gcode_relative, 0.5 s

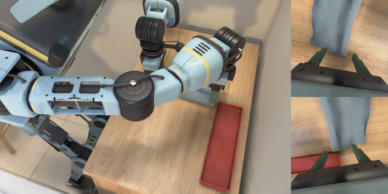R 599 48 58, 0 0 -100, 0 100 0, 78. L 403 51 57, 14 0 -99, -1 -100 0, 83. Base. Camera 538 -565 771, -17 58 -79, 96 27 -1

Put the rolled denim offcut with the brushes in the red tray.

T1 G91 G1 X-1.0 Y-0.8 Z-30.3 A0.4 B0.2 C-0.5 S76.1
T2 G91 G1 X0.4 Y3.0 Z-26.2 A0.0 B0.0 C0.0 S75.4
